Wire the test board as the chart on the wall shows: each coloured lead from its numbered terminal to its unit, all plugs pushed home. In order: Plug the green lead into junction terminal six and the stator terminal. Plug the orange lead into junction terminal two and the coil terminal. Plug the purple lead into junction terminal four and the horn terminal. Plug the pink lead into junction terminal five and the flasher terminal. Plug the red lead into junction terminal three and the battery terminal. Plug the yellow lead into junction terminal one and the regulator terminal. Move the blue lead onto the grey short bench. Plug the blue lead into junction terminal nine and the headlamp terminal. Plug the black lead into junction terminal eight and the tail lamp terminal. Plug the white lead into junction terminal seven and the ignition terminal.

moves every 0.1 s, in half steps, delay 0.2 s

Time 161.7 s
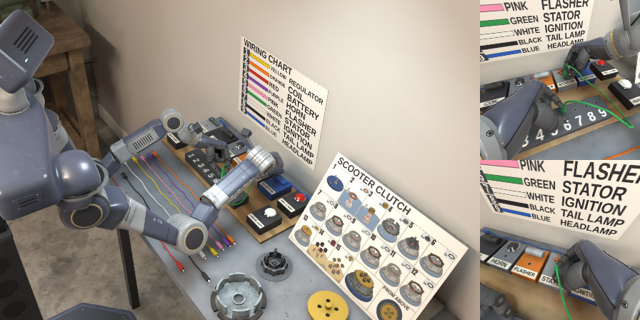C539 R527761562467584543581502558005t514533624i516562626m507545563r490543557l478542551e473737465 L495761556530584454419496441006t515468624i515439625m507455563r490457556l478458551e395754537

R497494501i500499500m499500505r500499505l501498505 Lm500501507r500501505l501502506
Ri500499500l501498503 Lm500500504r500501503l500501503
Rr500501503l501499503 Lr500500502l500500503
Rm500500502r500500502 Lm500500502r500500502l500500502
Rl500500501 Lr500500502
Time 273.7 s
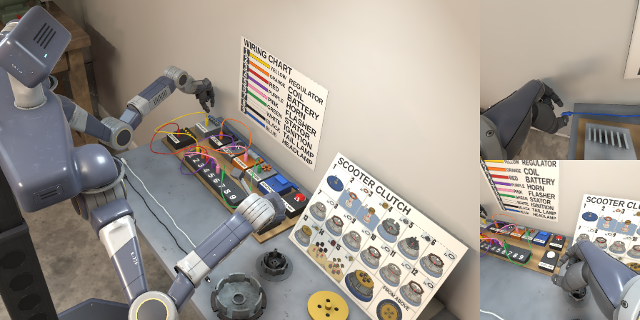C539 R520733484468583545581500559007t515531625i515563625m506544575r490541567l479539559e466714389 L480764655528596500458512410010t515471624i515436625m506457574r490460566l479461560e407739573

L487524508508528484500
L491520508507526485500
L493518508506524487500
L497514508505516491500
L501516504504508495500
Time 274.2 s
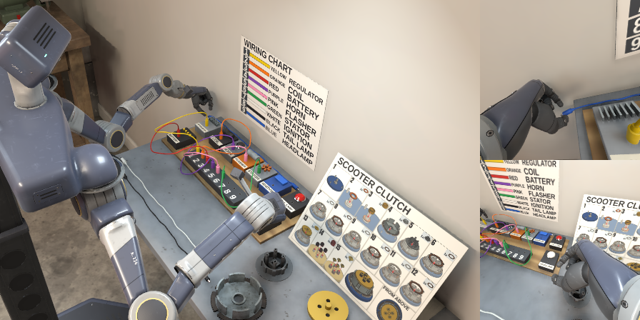C539 R520733484468583545581500559007t515531625i515563625m506544575r490541567l479539559e466714389 L478769657541591498439526425010t515471624i515436625m506457574r490460566l479461560e400743575

hold
L500502500501502498500
hold
hold
hold
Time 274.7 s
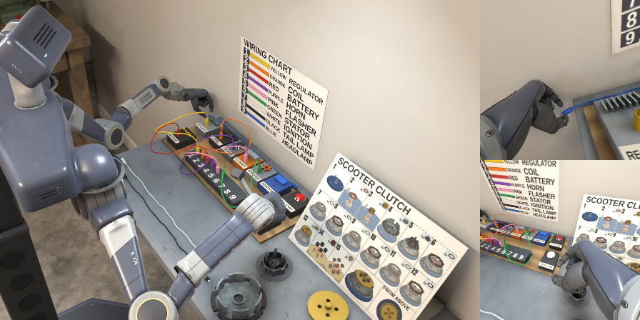C539 R520733484468583545581500559007t515531625i515563625m506544575r490541567l479539559e466714389 L478772659544590497435530430010t515471624i515436625m506457574r490460566l479461560e399742577

hold
L499498497
L501498498
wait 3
L500504500
L504508501
L506512500499500497500
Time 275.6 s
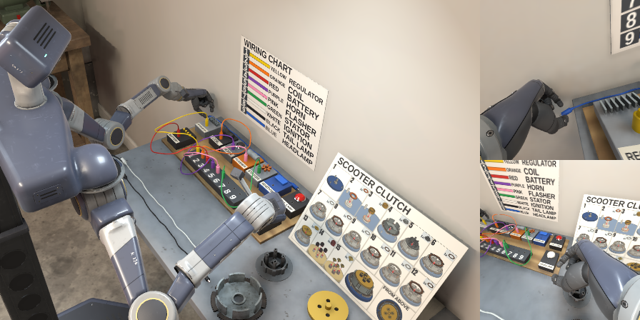C539 R520733484468583545581500559007t515531625i515563625m506544575r490541567l479539559e466714389 L478772658544590497435530430010t515471624i515436625m506457574r490460566l479461560e399742577

L506516500
L506516500
L506512500
hold
hold
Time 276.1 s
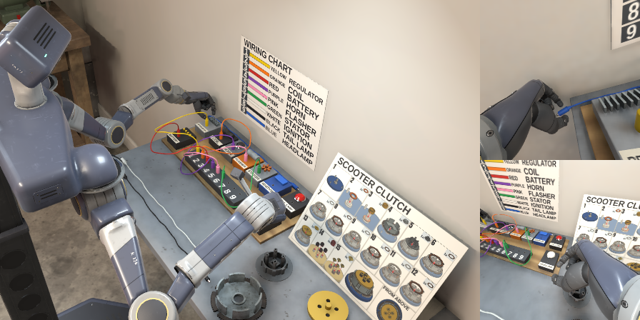C539 R520733484468583545581500559007t515531625i515563625m506544575r490541567l479539559e466714389 L480776659545589497435530430010t515471624i515436625m506457574r490460566l479461560e400741577

hold
Lt500496500i500503500
hold
Lt500496500i500503500
Lt500496500i500504500
hold
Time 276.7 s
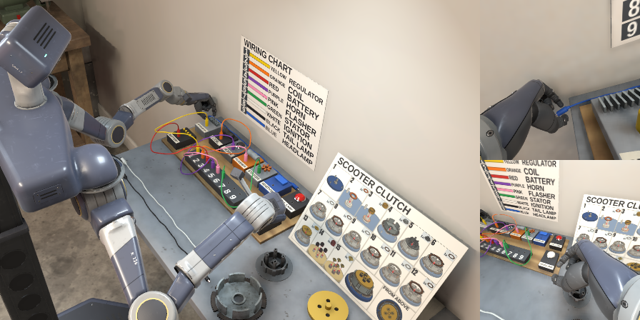C539 R520733484468583545581500559007t515531625i515563625m506544575r490541567l479539559e466714389 L481777659545589497435530430006t515469624i516438625m506457574r490460566l479461560e401740577

Lt500497500i500504500
Lt500501500i500501500
Lt500497499i500504499m500500499r500500499l500500499
Lt500492497i501508497m500500497r500500497l500500498
Lt501488496i502510496l500500497
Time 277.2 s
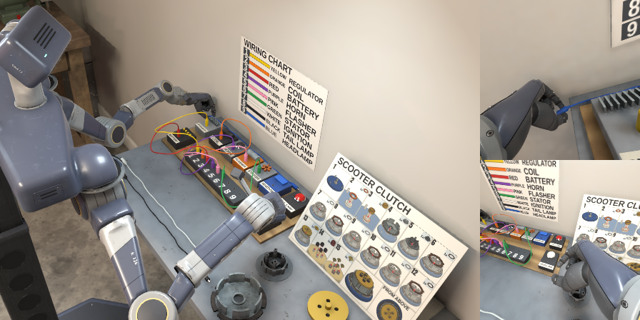C539 R520733484468583545581500559007t515531625i515563625m506544575r490541567l479539559e466714389 L481777659545589497435530430002t515466624i516441626m506457574r490460566l479461560e401740577

Lm500500497r500500497
Lm500500497r500500497l501500497
Lt501490497i501509497m500500497r500500497
Lm500500497r500500497l501499498
Lm500500497r500500497l500500498
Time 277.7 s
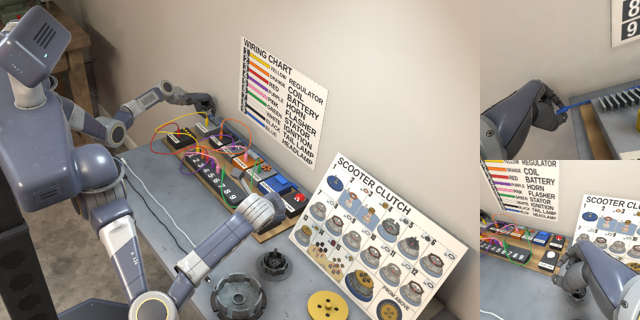C539 R520733484468583545581500559007t515531625i515563625m506544575r490541567l479539559e466714389 L481777659545589497435530430000t515465623i516443625m506456571r490460562l479461556e401740577

Lt501491498i501508498m500500497l500500498
L498494499503502499500t501492498m500500497r500499498l500500498
L499490497506502496500t501493498i501507498m500500497l500499498
L497486497508500494500m500500497r499499499
L497482497511500493500t501494498m500499498r499499499l500499499
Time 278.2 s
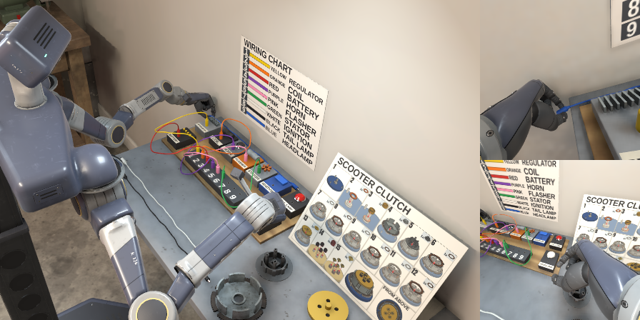C539 R520733484468583545581500559007t515531625i515563625m506544575r490541567l479539559e466714389 L481777659545589497435531430000t515465624i516442625m506456566r491460558l479460553e401740577

L497476497512502489500i501506498r499499499l500499499
L498474495515502488500r500498499
L496472494517502487500
L496468494518502485500
L495464496520502484500l500500501
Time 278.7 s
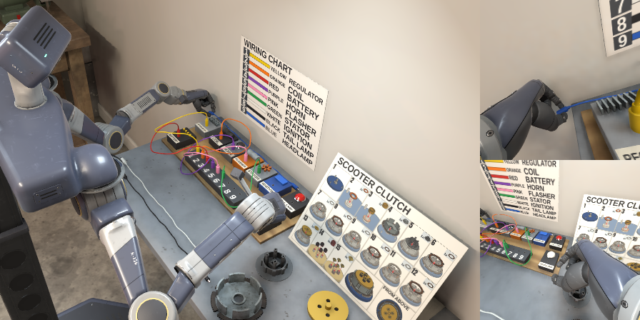C539 R520733484468583545581500559007t515531625i515563625m506544575r490541567l479539559e466714389 L481771658552585506437543435001t515465624i516443625m506455563r490458557l478459551e399744573

L496460494524502481500
L496460492524502481500m500500501
L500454487524502481500
L506448483522502480500
L508444477518502483500
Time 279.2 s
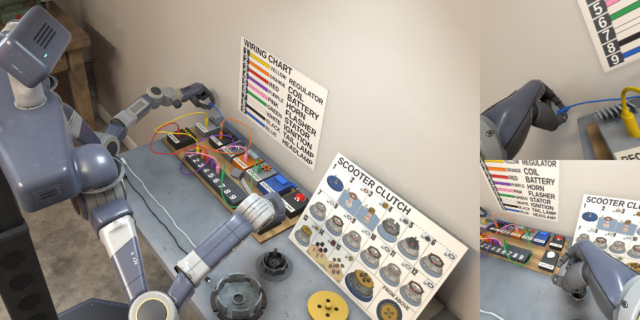C539 R520733484468583545581500559007t515531625i515563625m506544575r490541567l479539559e466714389 L481761657565573521445564447001t515465624i516442625m506455564r490457557l478459552e396749568

L509440473518500485500
L515438469515502486500
L520438467515502488500
L526436462512502489500
L529432459510504491500
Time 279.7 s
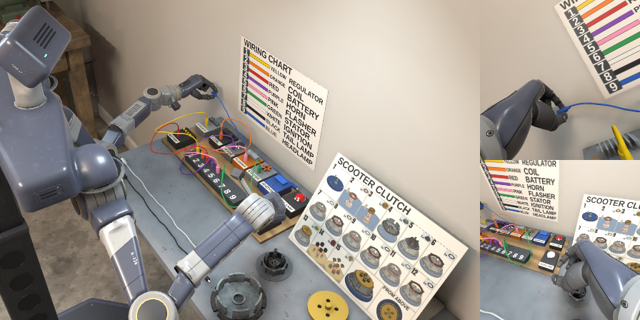C539 R520733484468583545581500559007t515531625i515563625m506544575r490541567l479539559e466714389 L484745651575557532455580461001t515465624i516442625m506455564r490457557l478459552e395752562

L533428454509504492500
L537424447508502494500
L541422442506502494500
L545422441506504496500
L546422440505504498500
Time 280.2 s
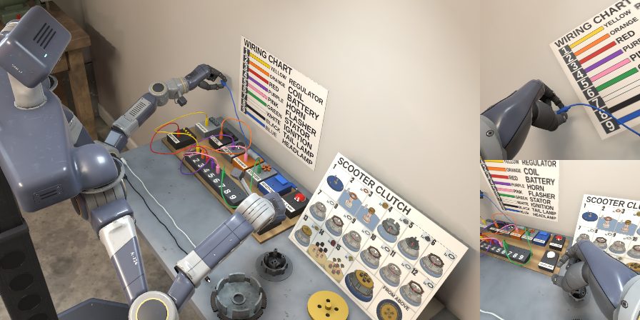C539 R520733484468583545581500559007t515531625i515563625m506544575r490541567l479539559e466714389 L494726640580548536461587470001t515465624i516442625m506455564r490457557l478459552e398752559

L544422439505502498500
L543424436505502498500
L545424437503504497500t502494498r500500501
L547422438503504497500
L545424435505502498500
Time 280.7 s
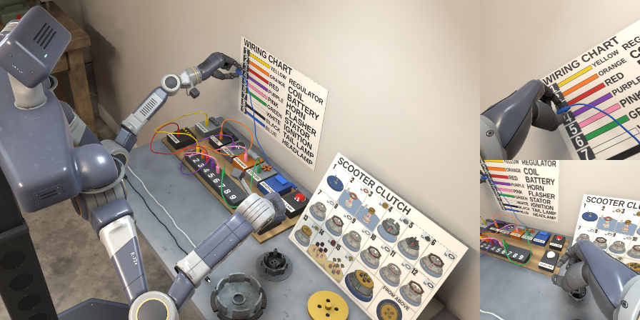C539 R520733484468583545581500559007t515531625i515563625m506544575r490541567l479539559e466714389 L507705623582544536462589476001t515465624i516442625m506455564r490457557l478459552e408748555

L542424434505502498500e555462462
L541422436506502496500
L543420436504502495500
L545422437503502497500
L544422439503504497500
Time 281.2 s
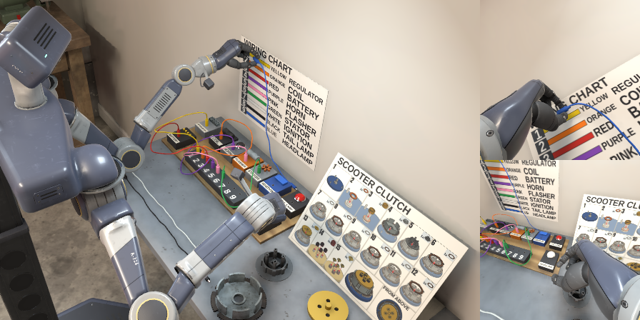C539 R520733484468583545581500559007t515531625i515563625m506544575r490541567l479539559e466714389 L520684605584540535464591481001t516465624i516442625m506455564r490457557l478459552e423738547

L541420442503504497500
L539418448503504497500
L536416451503506497500
L533414454503506497500
L529412457503506497500e529426484
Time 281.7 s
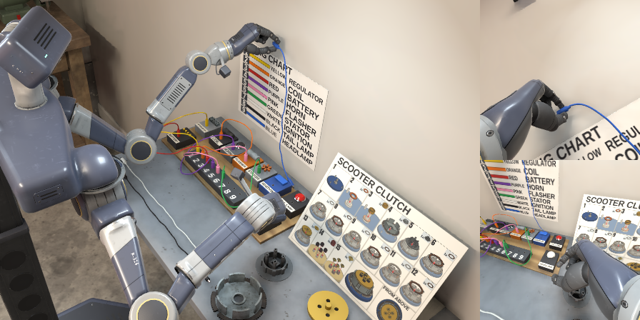C539 R520733484468583545581500559007t515531625i515563625m506544575r490541567l479539559e466714389 L533662589587537533466593484001t516465624i516442625m506455564r490457557l478459552e435722538

L525410458503508497500e525422488
L519406458501510498500
L512408460501510498500
L503416461501510498500
L493424459500512500500
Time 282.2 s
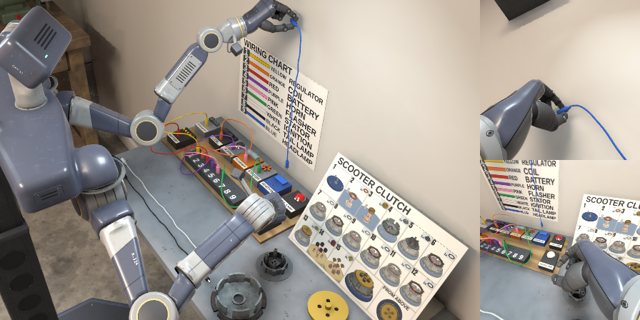C539 R520733484468583545581500559007t515531625i515563625m506544575r490541567l479539559e466714389 L542638576589535528467594489001t516465624i516443625m506455564r490457557l478459552e442702535

L483430456500514500500
L474436453500516500500
L464444450499516502500
L455454451499516504500
L451464452499518504500
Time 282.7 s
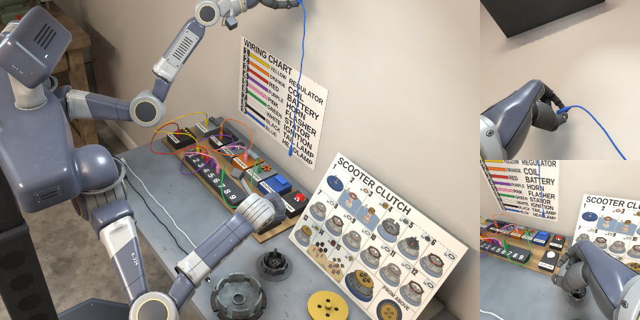C539 R520733484468583545581500559007t515531625i515563625m506544575r490541567l479539559e466714389 L540618564592535517465594493001t516465624i516443625m506455564r490457557l478459552e444686534

L444470447501518504500e498486476
L436476438501518504500
L428486433500518506500
L423496429499520508500
L421500427500520506500
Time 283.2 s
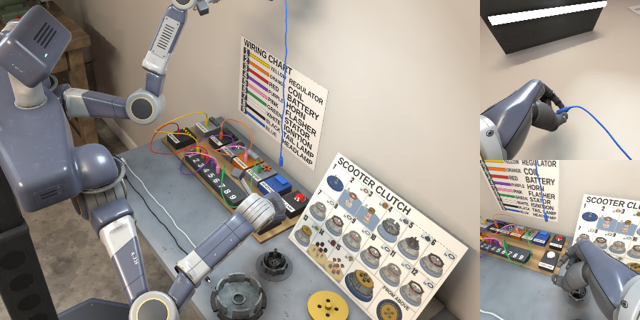C539 R520733484468583545581500559007t515531625i515563625m506544575r490541567l479539559e466713389 L527608548592539502461592499001t516465624i516443625m506455564r490457558l478459552e443682529

L421502429500520506500
L422506431500518506500e493500464
L427512435500518506500e491500459
L436522440502516507500
L444532447502514507500
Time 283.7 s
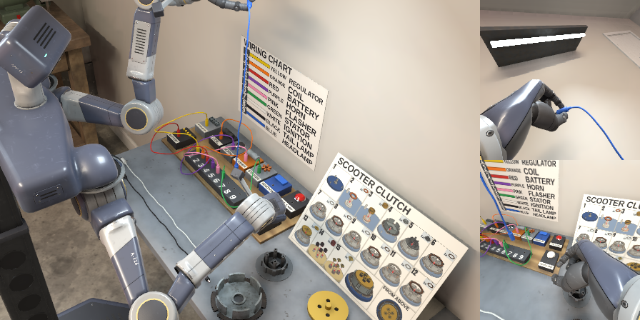C539 R520733484468583545581500559007t515531625i515563625m506544575r490541567l479539559e466714389 L506609528589544486457590506001t516465624i516443625m506455564r490457558l478459552e442683519

L458528462501510504500
L480514485
L492502497
hold
Lt500494499
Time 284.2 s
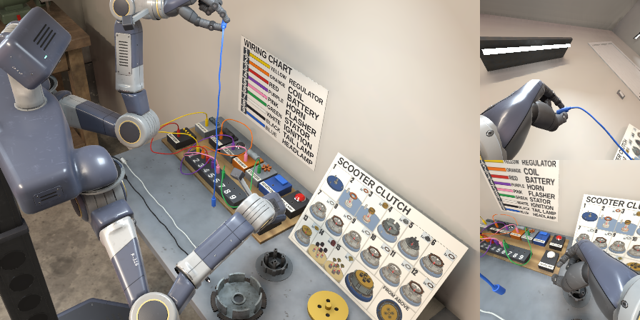C539 R520733484468583545581500559007t515531625i515563625m506544575r490541567l479539559e466714389 L494615516585547478454588512001t516465624i516443625m506455564r490457558l478459552e440687512

hold
hold
L495498502
hold
L495498502
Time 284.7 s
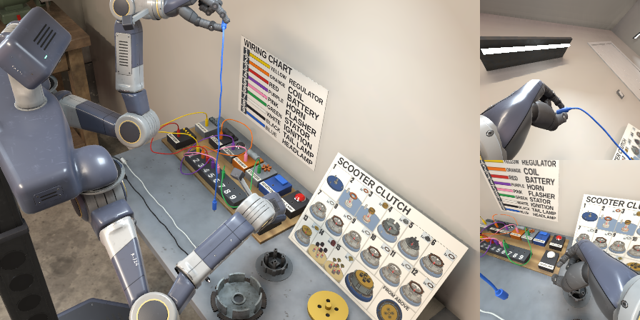C539 R520733484468583545581500559007t515531625i515563625m506544575r490541567l479539559e466714389 L494616516585548477454588512001t515465624i516443625m506455564r490457558l478459552e440687512

hold
hold
L482520485499504502500
L468546470499508502500
L467562468501510503500
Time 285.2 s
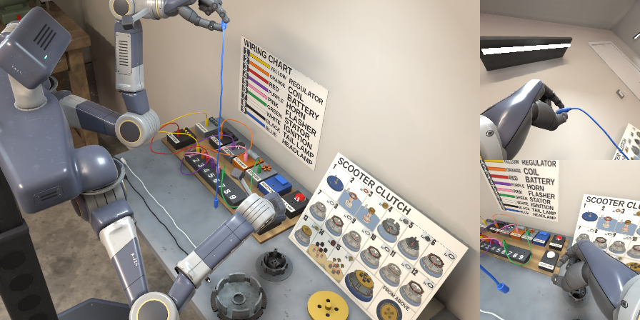C539 R520733484468583545581500559007t515531625i515563625m506544575r490541567l479539559e466714389 L494615516585548477454588512001t515465624i516443625m506455564r490457558l478459552e440687512

L470570475501508503500
L477574486e482566485
L483574494501504503500e479570487
L491576497e475572492
L496576501
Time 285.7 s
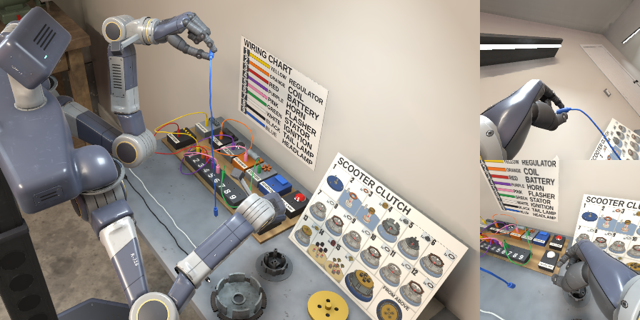C539 R520733484468583545581500559007t515531625i515563625m506544575r490541567l479539559e466714389 L487632509583549472453587515001t515465624i516443625m506455564r490457558l478459552e437702508

L496566501500500500500
L494556500
L492546497
L494536498
L496526499
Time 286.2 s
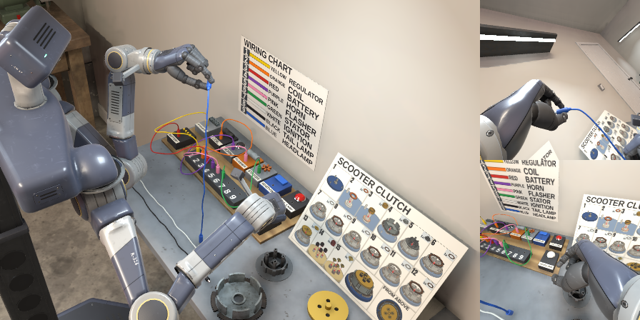C539 R520733484468583545581500559007t515531625i515563625m506544575r490541567l479539559e466714389 L486653508582550471453587516001t515465624i516443625m506455564r490457558l478459552e428724507

L496518499
L496510501
hold
hold
hold
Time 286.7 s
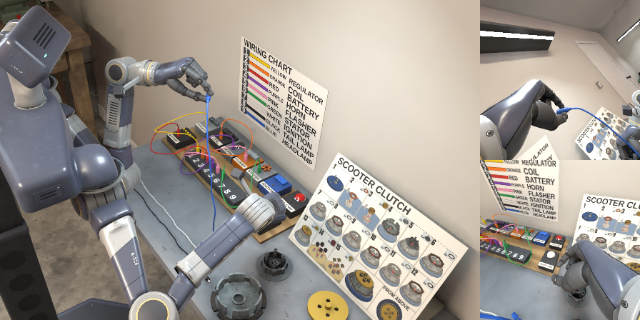C539 R520733484468583545581500559007t515531625i515563625m506544575r490541567l479539559e466714389 L486659508582550471453587516001t515465624i516443625m506455564r490457558l478459552e425728508

hold
B493500500
B480500500
Lt502494498 B470500500
B470499500
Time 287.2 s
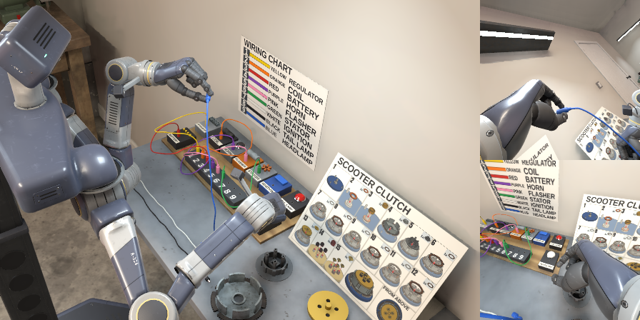C539 R520733484467583545581500559007t515531625i515563625m506544575r490541567l479539559e465714389 L486659508582550471452587516001t515465624i516443625m506455564r490457558l478459552e425728507

B482499500
hold
hold
hold
hold
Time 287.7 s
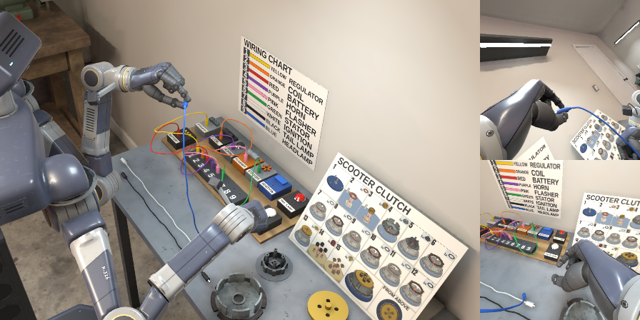C539 R508732475468583545581499559007t515531625i515563625m506544575r490541567l479539559e456714382 L473658499582549472453587516001t516465624i516443625m506455564r490457558l478459552e415728501

hold
L486494491
hold
hold
hold
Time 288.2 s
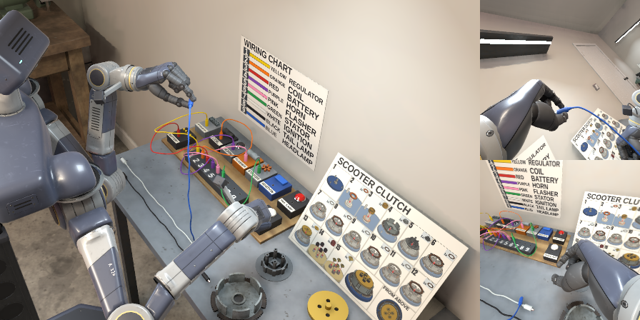C539 R510733477468583545581500559007t515531625i515563625m506544575r490541567l479539559e456714382 L475658500582550471453587516001t516465624i516443625m506455564r490457558l478459552e416728501

hold
hold
hold
hold
hold
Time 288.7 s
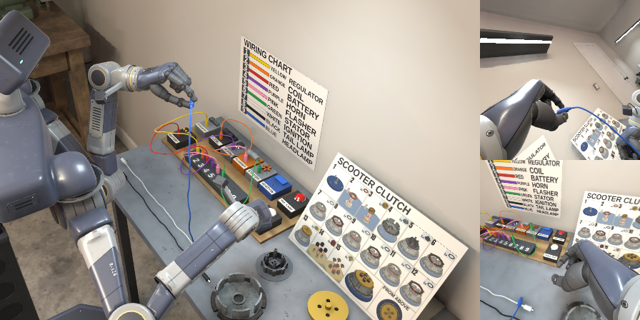C539 R511733477467583545581500559007t515531625i515563625m506544575r490541567l479539559e456714382 L476659501582550471453587516001t516465624i516443625m506455564r490457558l478459552e416728501

L508494509
L520490517
L533488528
L543486536
L546484539
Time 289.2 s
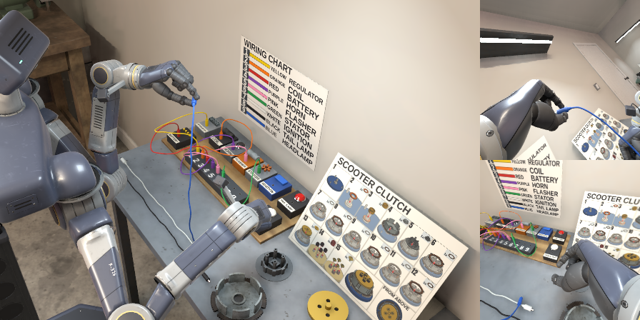C539 R511733477468583545581500559007t515531625i515563625m506544575r490541567l479539559e456714382 L478658502582550471453587516001t516465624i516443625m506455564r490457558l478459552e417727502

L545486536
L537488529t500494498
L525492521e510488508
L507504517500498500500e501498503
L489522515501500503500e494512504
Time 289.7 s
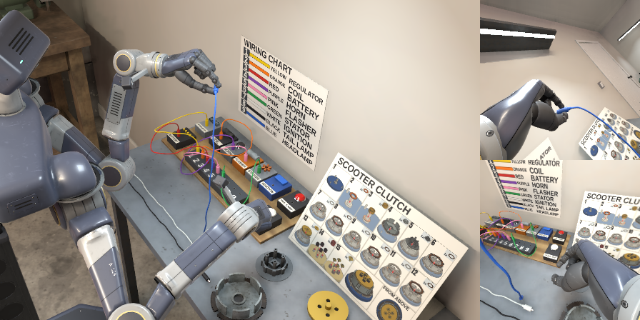C539 R511733477468583545581500559007t515531625i515563625m506544575r490541567l479539559e456714382 L491654512582550471452586516001t516465624i516443625m506455564r490457558l478459552e423721508

L476538521502500505500
L466550531503498510500
L457564540504496512500
L450572548506496515500
L448576552505498516500
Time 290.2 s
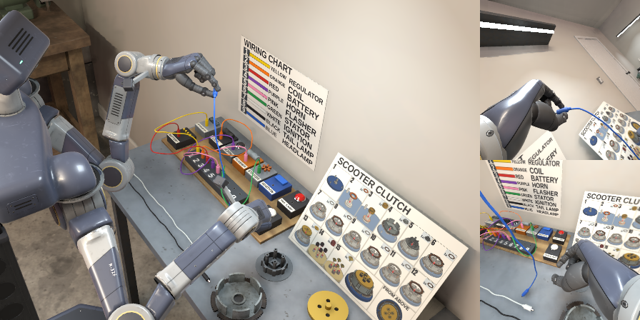C539 R510733477468583545581500559007t515531625i515563625m506544575r490541567l479539559e456714382 L489662518580554473449584517001t516465624i516443625m506455564r490457558l478459552e421725510

L448578554505498516500e477534524
L448578554505496516500
L447576550506496519500
L447576550506498519500
L449578550504498518500
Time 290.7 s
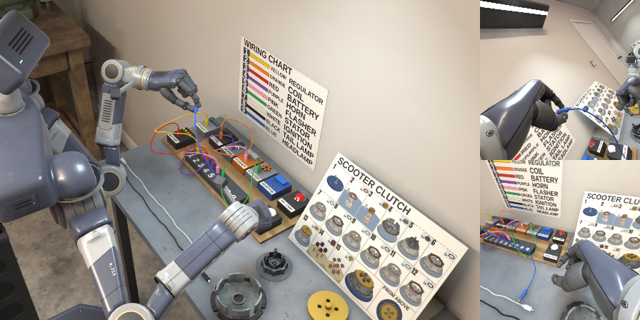C539 R511733477468583545581500559007t515531625i515563625m506544575r490541567l479539559e456714382 L475683532572566478437575519001t516465624i516443625m506455564r490457558l478459552e414737517

L449578550504496518500
L445578551504494518500e463532517
L445574551504490518500e462530512
L445570549504486518500e459530514
L443564544504484520500e456528510
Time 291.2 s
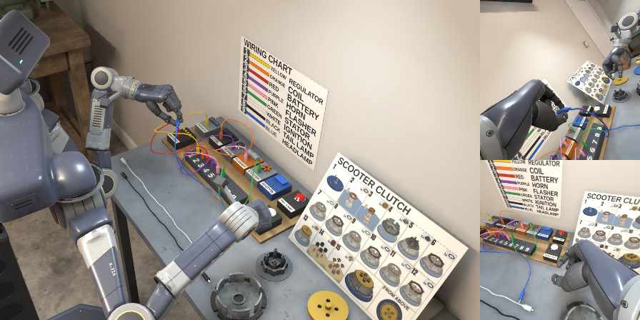C539 R511733477468583545581500559007t515531625i515563625m506544575r490541567l479539559e456714382 L461706546561578484424563519001t516465624i516443625m506455564r490457558l478459552e404747524

L438562540504480520500e452528505
L437558538504474520500e445528500
L435556535501472522500e442526497
L437558538499472521500e436524495
L440564541499472521500
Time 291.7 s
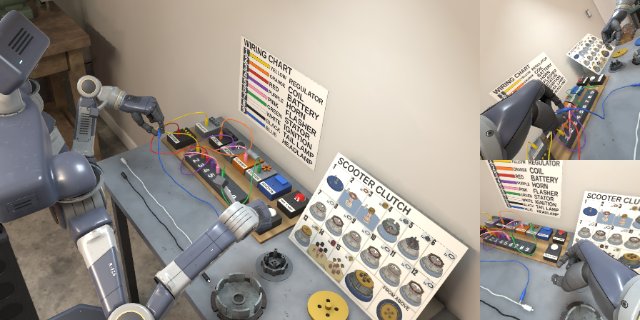C539 R510733477467583545581500559007t515531625i515563625m506544575r490541567l479539559e456714382 L444724558547588497412547506001t516465624i516443625m506455564r490457558l478459552e391755525

L443566542499472523500
L447564543497472522500
L454566548497472520500
L460570550495472520500
L465572547493472521500
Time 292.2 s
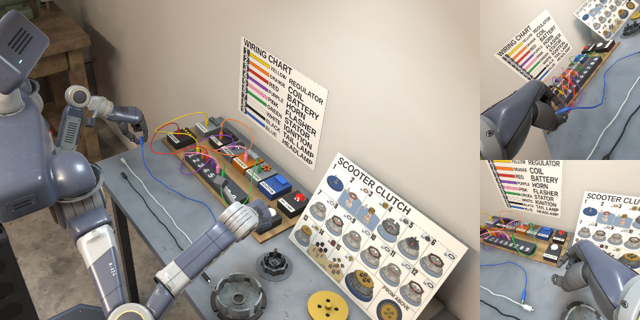C539 R510733477468583545581500559007t515531625i515563625m506544575r490541567l479539559e456714382 L428742569528596505406528481001t516465624i516443625m506455564r490457558l478459552e371761524

L470572545494472519500
L473570543494472517500
L475564542493474515500
L477556537494478511500
L480546529497482509500
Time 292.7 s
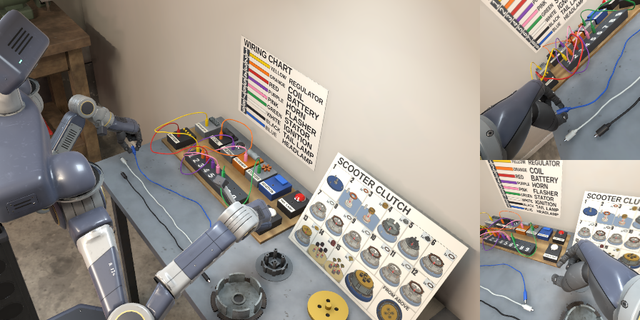C539 R511733477468583545581500559007t515531625i515563625m506544575r490541567l479539559e456714382 L418761582508600504411509455001t516465624i516443625m506455564r490457558l478459552e356762524

L483534520498486506500
L489522513499492504500
L493512508499496502500
hold
Lt499494499
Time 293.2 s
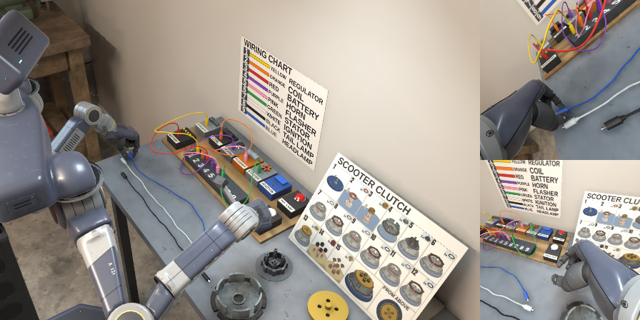C539 R510733477468583545581500559007t515531625i515563625m506544575r490541567l479539559e456714382 L414773589500600500419500442001t516465624i516443625m506455564r490457558l478459552e352762524

hold
hold
hold
L500500500
hold
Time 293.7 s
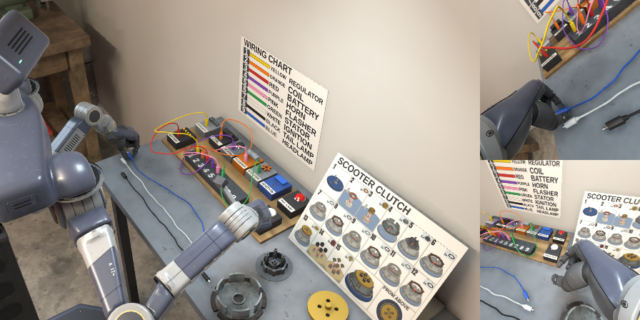C539 R510733477468583545581500559007t515531625i515563625m506544575r490541567l479539559e456714382 L414773589500600500419500441001t515465624i516443625m506455564r490457558l478459552e352762524

hold
hold
hold
R490504505 Lt501495498
R479512512 Lt500498499i500502499
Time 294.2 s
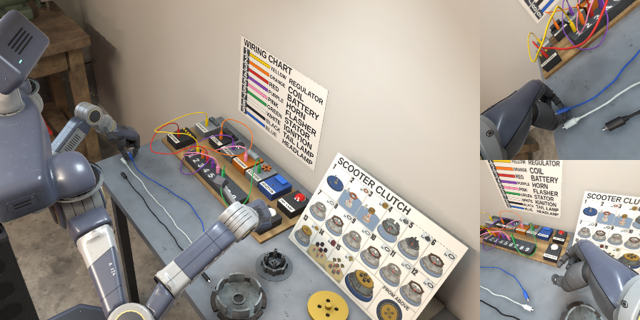C539 R510733477468583545581500559007t515531625i515563625m506544575r490541567l479539559e456714382 L414773589500600501419500441001t515465624i516443625m506455564r490457558l478459552e352762524

R466524518 L498498499t500501500i500499500
R457532521 L498496499t500502500i500498500
R456534525492502497500 L498490499505500504500t500503500i500497500
R457530528483506494500 L501486498513502506500
R462526525476508490500 L501488496520502511500i499497500m500501501r500501501l500501501
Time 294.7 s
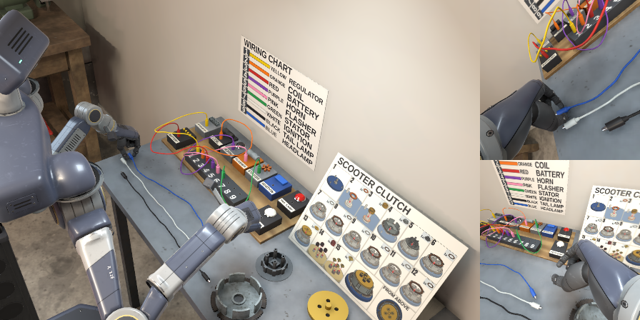C539 R503739481468584544581500559007t515531625i515563625m506544575r490541567l479539559e454717382 L414773589500600501419500441004t515467624i516441625m506455564r490457558l478459552e352762524

R468524519470508488500e543458510 L499490496523502514500m500502504r500500503l500501504
R473524518466510488500 L499490496521502512500m500500503r500502506
R475522519465512486500 L499492497518502508500m500502505
R475520517467512487500 L499494497518502510500m500502504r500500503l500500502
R478520516467510487500 L499496496518502510500m500502504r500500502
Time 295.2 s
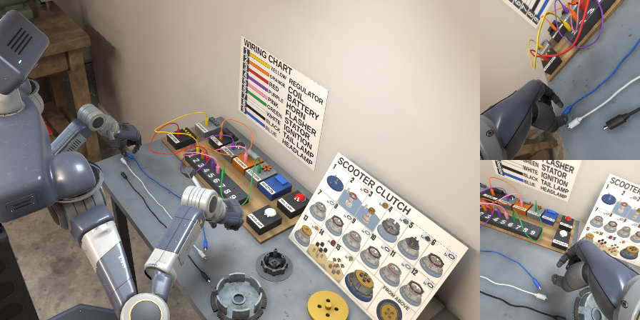C539 R495747487479595523586507551007t515531625i515563625m506544575r490541567l479539559e462710384 L414770589490598519418503443007t515469624i515438625m506456567r490459562l478460556e348761525

R480520516467510487500 L500496494516502510500m500500502r500500502l500500502
R480518516465512486500 L499496496516502510500m500499502
R480518514465512486500 L499496496516502510500r500501502l501501502
R482520515466510488500e556482603 L501498496518502510500
R483520513466510488500e546484607 L501498496518502508500m500499501
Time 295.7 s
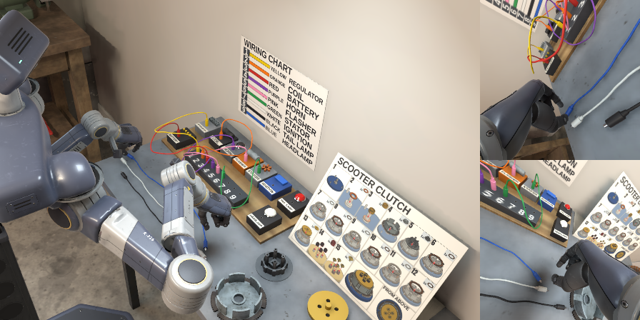C539 R490753490493599492592510538007t515531625i515563625m506544575r490541567l479539559e481704403 L414768589481592535417503445006t515469624i515437625m506458572r490459565l478460558e343761527

R485520512465510486500e536488612 L499500496516502508500m500499501
R487522513465510486500e528474615 L498500495516502510500m500499501
R487524513467510487500e520460616 L499500496516502510500m500499501
R488522511467512487500e509458615 L499500496518502510500
R487520508466512488500e497466613 L499502496518502510500
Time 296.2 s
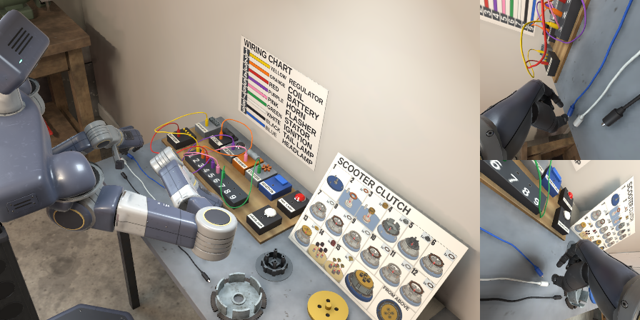C539 R487759492503592461596508526007t515531625i515563625m506544575r490541567l479539559e493699432 L414768588474583549415505447007t515469624i515437625m506457573r490460566l479461559e339760529

R489522507466510488500e489468608 L499502496516502510500
R494524506466510488500e479476605 L499502496516502510500e495498515
R496524507467510487500e469486604 L499502496518502510500
R494524506467510487500e463494597 L499504496518502510500e496498511
R494522506470510488500e460502586 L499504496516502508500
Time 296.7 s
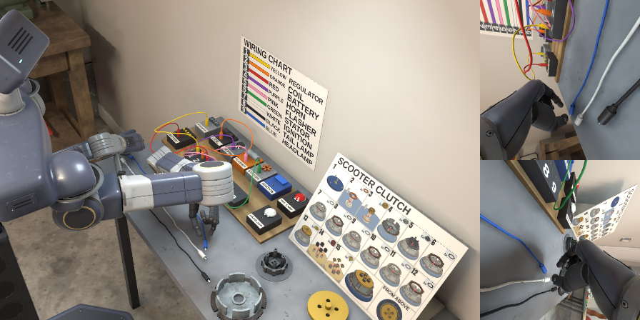C539 R485765494507574433599503514007t515531625i515563625m506544575r490541567l479539559e492690463 L414768588468571562414505450007t515469624i515437625m507456574r490460566l479461559e337759532

R496518505475508492500e465506564 L499504496516502510500
R499516502483506494500e476510540 L499502496516500510500
R501514498489504496500 L499504496515500507500
R499508497494502498500 L499504496509502505500
L499504496505502504500
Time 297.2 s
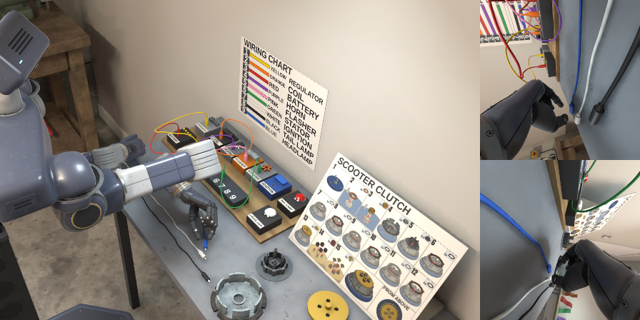C539 R484770494507556417600496506007t515531625i515563625m506544575r490541567l479539559e482690483 L414769587463558573413505451007t515469624i515437625m507456574r490460566l479461559e336759535

L499502497
hold
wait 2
R501498498
R501500496
L501500496
